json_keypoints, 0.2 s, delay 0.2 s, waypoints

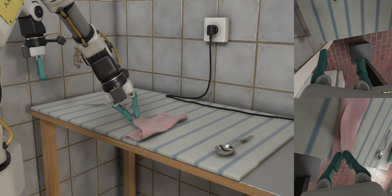R 529 -66 57, 36 -29 -88, 60 -65 46, 2. L 470 285 138, 9 -4 -99, -43 -90 0, 72. Camera -87 -669 320, 72 65 -24, 67 -75 -1
{"right": {"points": [484.9, -30.4, 163.3, 522.0, -58.7, 52.2, 535.1, -72.8, 62.3]}, "left": {"points": [458.8, 290.1, 257.7, 450.0, 243.8, 138.1, 490.0, 326.6, 138.5]}}

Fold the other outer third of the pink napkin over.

{"right": {"points": [484.4, -30.2, 163.8, 521.2, -58.1, 52.5, 535.0, -73.0, 63.1]}, "left": {"points": [459.2, 289.8, 257.9, 450.5, 243.2, 138.5, 489.6, 326.5, 138.5]}}
